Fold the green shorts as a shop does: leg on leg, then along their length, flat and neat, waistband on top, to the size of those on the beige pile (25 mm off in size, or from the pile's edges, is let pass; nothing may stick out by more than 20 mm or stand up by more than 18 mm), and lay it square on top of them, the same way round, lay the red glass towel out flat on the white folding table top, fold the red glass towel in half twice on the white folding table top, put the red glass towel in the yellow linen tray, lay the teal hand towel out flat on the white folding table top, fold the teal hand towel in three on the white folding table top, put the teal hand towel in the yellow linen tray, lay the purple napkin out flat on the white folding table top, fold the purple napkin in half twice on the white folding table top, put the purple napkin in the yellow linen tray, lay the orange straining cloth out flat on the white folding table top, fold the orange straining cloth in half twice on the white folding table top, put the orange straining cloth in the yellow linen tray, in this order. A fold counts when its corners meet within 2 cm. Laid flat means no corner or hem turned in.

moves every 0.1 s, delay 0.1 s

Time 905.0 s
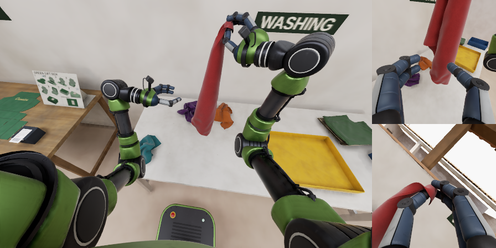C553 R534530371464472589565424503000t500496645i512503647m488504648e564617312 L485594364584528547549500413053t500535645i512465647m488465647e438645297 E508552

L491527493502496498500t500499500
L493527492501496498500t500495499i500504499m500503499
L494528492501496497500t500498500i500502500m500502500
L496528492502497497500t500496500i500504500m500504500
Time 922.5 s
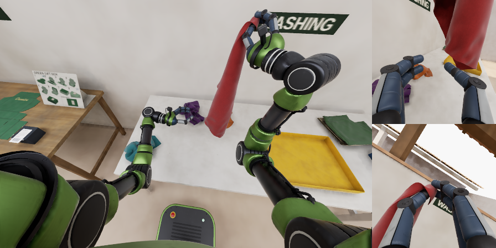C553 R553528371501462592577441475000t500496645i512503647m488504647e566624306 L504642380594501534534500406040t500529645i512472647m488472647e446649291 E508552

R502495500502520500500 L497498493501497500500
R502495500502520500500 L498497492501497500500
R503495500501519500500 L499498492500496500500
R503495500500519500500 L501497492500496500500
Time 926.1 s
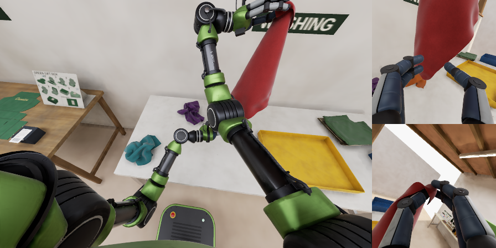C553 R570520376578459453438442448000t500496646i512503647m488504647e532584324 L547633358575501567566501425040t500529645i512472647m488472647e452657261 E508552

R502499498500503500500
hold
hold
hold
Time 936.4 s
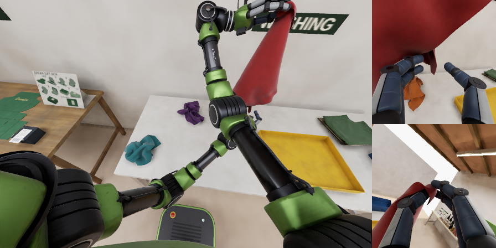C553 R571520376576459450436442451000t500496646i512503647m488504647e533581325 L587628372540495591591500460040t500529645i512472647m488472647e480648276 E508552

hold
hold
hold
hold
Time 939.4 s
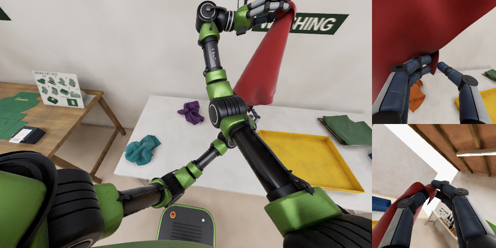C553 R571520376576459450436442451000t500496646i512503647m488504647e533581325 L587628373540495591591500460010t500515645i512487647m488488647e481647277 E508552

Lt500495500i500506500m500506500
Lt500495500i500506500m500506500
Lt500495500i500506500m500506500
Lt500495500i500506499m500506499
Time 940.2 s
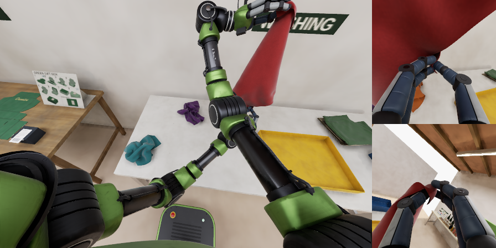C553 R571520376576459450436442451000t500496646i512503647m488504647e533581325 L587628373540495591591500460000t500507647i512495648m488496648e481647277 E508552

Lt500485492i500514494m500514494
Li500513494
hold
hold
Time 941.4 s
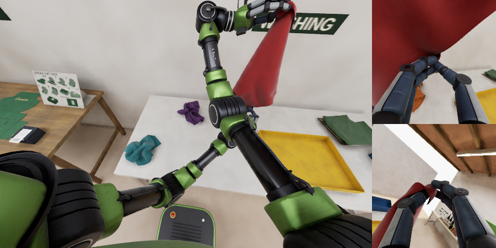C553 R571520376576459450436442451000t500496646i512503647m488504647e533581325 L587628373540495591591500460000t500506646i512497647m488498647e481647277 E508552

hold
Lt500493495i500504496m500505496
Lt500506499i500492499m500491499
Lt500515500i500484500m500485499
Lt500517501i500482501m500481500
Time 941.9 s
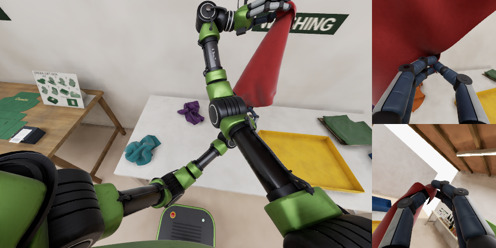C553 R571520376576459450436442451000t500496646i512503647m488504647e533581325 L587628373540495591591500460000t500507645i512496646m488497646e481647277 E508552

Li500485501
Lt500505500i500493500m500492500
hold
hold
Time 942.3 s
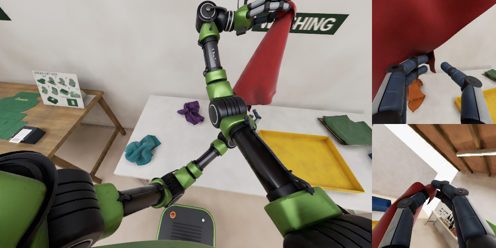C553 R571520376576459450436442451000t500496646i512503647m488504647e533581325 L587628373540495591591500460026t500523646i512479647m488480646e481647277 E508552

hold
hold
hold
hold
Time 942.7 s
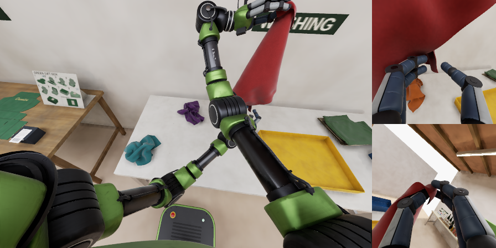C553 R571520376576459450436442451000t500496646i512503647m488504647e533581325 L587628373540495591591500460027t500522646i512479647m488479646e481647277 E508552

hold
hold
L501499500
L502498502
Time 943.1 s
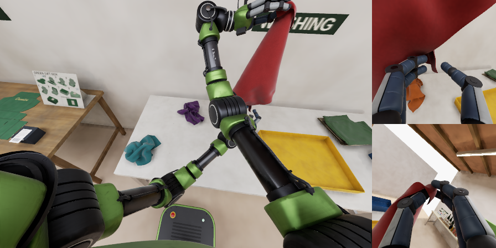C553 R571520376576459450436442451000t500496646i512503647m488504647e533581325 L587628373540495591591500460027t500522646i512479647m488479646e481647277 E508552

L503498505
L503498508
L503499509
L503499509
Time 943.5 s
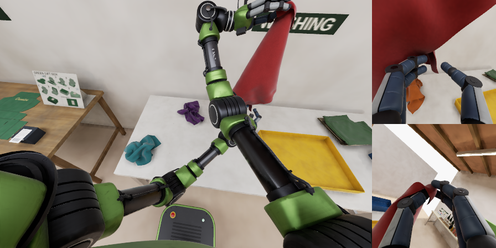C553 R571520376576459450436442451000t500496646i512503647m488504647e533581325 L588628375540495591591500460027t500522646i512479647m488479646e482646278 E508552

L503498507
L502497505
L501499502
hold
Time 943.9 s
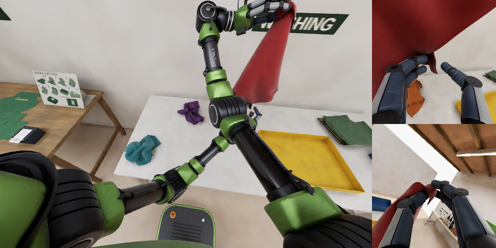C553 R571520376576459450436442451000t500496646i512503647m488504647e533581324 L589628378540495591591500460027t500522646i512479647m488479646e484644280 E508552

hold
hold
hold
hold
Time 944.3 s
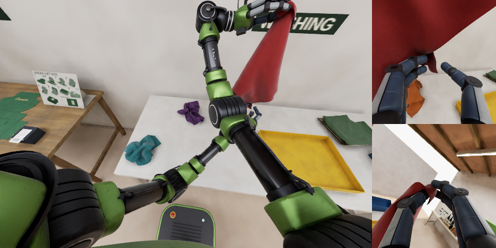C553 R571520376576459450436442451000t500496646i512503647m488504647e533581325 L589628378540495591591500460027t500522646i512479647m488479646e484644281 E508552

L499498499
hold
hold
hold
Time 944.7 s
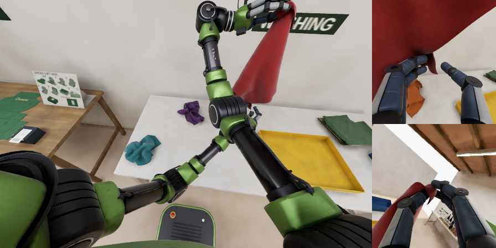C553 R571520376576459450436442451000t500496646i512503647m488504647e533581325 L589628378540495591591500460027t500522646i512479647m488479646e484644281 E508552

hold
hold
hold
hold
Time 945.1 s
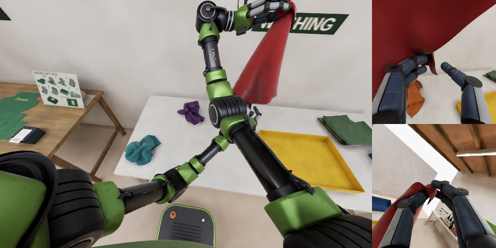C553 R571520376576459450436442451000t500496646i512503647m488504647e533581325 L589628379540495591591500460027t500522646i512479647m488479646e484644281 E508552

hold
hold
hold
hold
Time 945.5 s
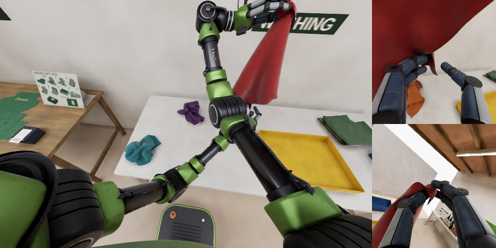C553 R571520376576459450436442451000t500496646i512503647m488504647e533581325 L589628379540495591591500460027t500522646i512479647m488479646e484644281 E508552

hold
hold
hold
hold
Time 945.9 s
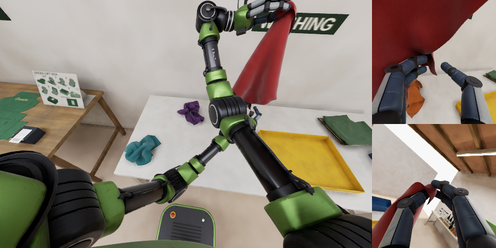C553 R571520376576459450436442451000t500496646i512503647m488504647e533581325 L589628379540495591591500460027t500522646i512479647m488479646e484644281 E508552

hold
hold
hold
hold
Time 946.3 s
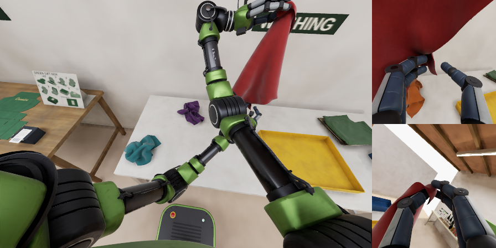C553 R571520376576459450436442451000t500496646i512503647m488504647e533581325 L589628379540495591591500460027t500522646i512479647m488479646e484644281 E508552

hold
hold
L500499498501501499500
L500499497501502497500
L500500497501503495500
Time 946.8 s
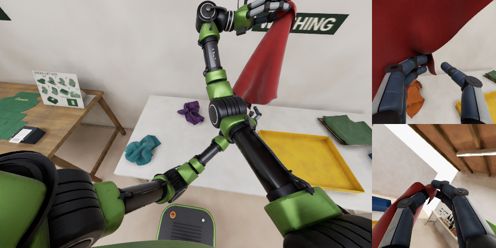C553 R571520376576459450436442451000t500496646i512503647m488504647e533581325 L590628378541494591591499459027t500522646i512479647m488479646e484644281 E508552

L500501497502504493500
L500501497502505492500
L499501497502505492500
L499500497502505492500
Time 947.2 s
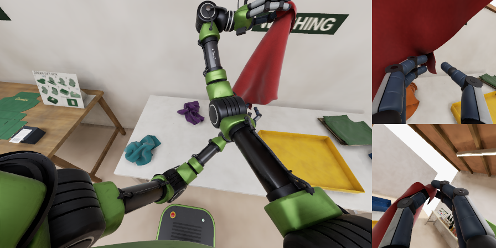C553 R571520376576459450436442451000t500496646i512503647m488504647e533581325 L590628378545489589589493454027t500522646i512479647m488479646e483645281 E508552

L499500497503504492500t500501500i500499500m500499500
L499499497503504491500
L498499498503504491500
L498499498502504491500
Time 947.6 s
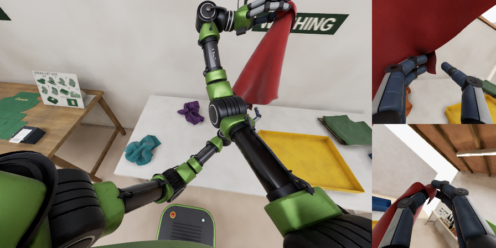C553 R571520376576459450436442451000t500496646i512503647m488504647e533581325 L590629377548482586585486449028t500523646i512478647m488478646e483645281 E508552

L498499498502504491500
L499499498502504491500
L499499498502503490500
L500499498502503490500
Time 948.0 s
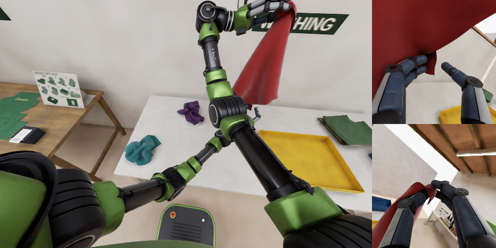C553 R571520376576459450436442451000t500496646i512503647m488504647e533581325 L590629377550475583580478445028t500523646i512478647m488478646e483644282 E508552

L499499498502503490500
L499499498502503491500
L498499499502503491500
L498499499501503491500
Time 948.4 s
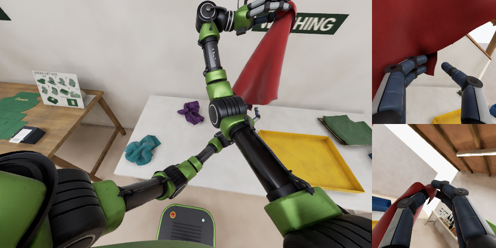C553 R571520376576459450436442451000t500496646i512503647m488504647e533581325 L590628376549467581575470442028t500523646i512478647m488478646e484643284 E508552

L498499499501503491500
L499499498501504491500
L499500499502504491500t500501500i500499500m500499500
L498499499502503491500
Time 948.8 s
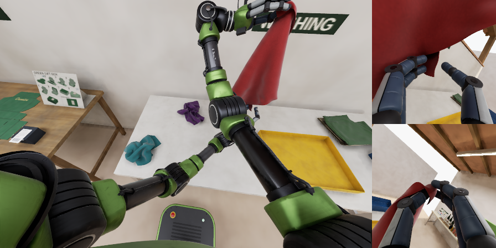C553 R571520376576459450436442451000t500496646i512503647m488504647e533581324 L589628376549461578569463438028t500523646i512478647m488478646e486641286 E508552

L498498499502503491500
L498499498501502492500
L498498499501502494500
hold
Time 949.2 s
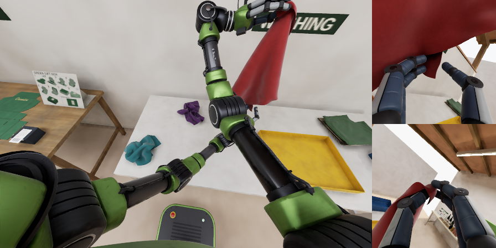C553 R571520376576459450436442451000t500496646i512503647m488504647e533581324 L589628376547455576563457435030t500524646i512477647m488477646e489638289 E508552

hold
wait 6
L500498498
L502497498
L503496497
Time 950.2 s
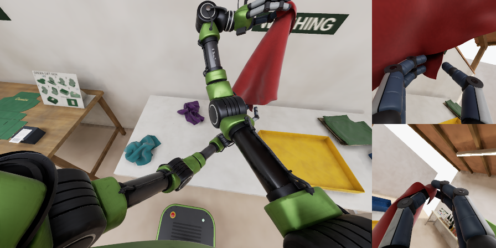C553 R571520376576459450436442451000t500496646i512503647m488504647e533581324 L589628376547454575562456435030t500524646i512477647m488477646e490637290 E508552

L504495498
L504495499
L504495501
L503496502
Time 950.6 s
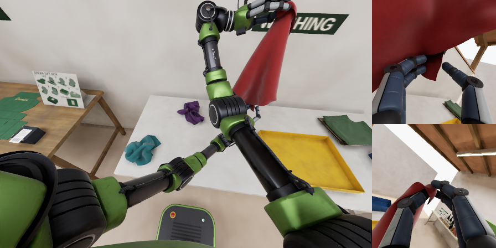C553 R571520376576459450436442451000t500496646i512503647m488504647e533581324 L591627376547453575562456435030t500524646i512477647m488477646e491636290 E508552

L501496502
L500497501
L499498500
hold
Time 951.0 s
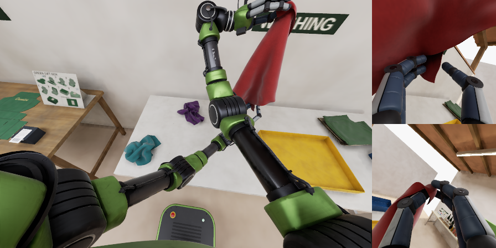C553 R571520376576459450436442451000t500496646i512503647m488504647e533581324 L591626377547453575562456434030t500524646i512477647m488477646e492635291 E508552

L499499499
hold
hold
hold
hold
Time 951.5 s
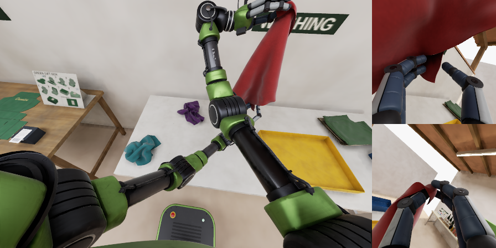C553 R571520376576459450436442451000t500496646i512503647m488504647e533581324 L591626377547453575562456434030t500524646i512477647m488477646e493634291 E508552

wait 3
Lt500495500i500505500m500504500
hold
Lt500495500i500505500m500504500
Lt500495500i500505500m500504500
Lt500495500i500505500m500504500
